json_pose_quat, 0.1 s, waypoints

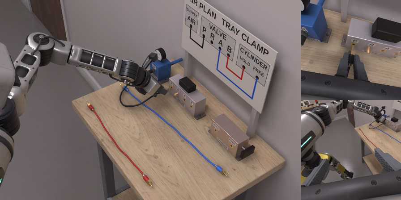R 312 -50 333, -31 84 -45, 93 37 5, 110. L 458 631 54, 54 39 -74, 59 -81 0, 14. Base. Camera 472 -478 1079, -4 72 -70, 100 5 0
{"right": {"position": [0.312, -0.050, 0.333], "rotation": [0.424, -0.467, -0.711, -0.312], "gripper": 0.110}, "left": {"position": [0.458, 0.631, 0.054], "rotation": [0.111, -0.887, -0.291, -0.340], "gripper": 0.014}, "base": [0.000, 0.000, 0.000]}

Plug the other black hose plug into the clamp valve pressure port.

{"left": {"position": [0.462, 0.633, 0.054], "rotation": [0.110, -0.887, -0.291, -0.341], "gripper": 0.000}}
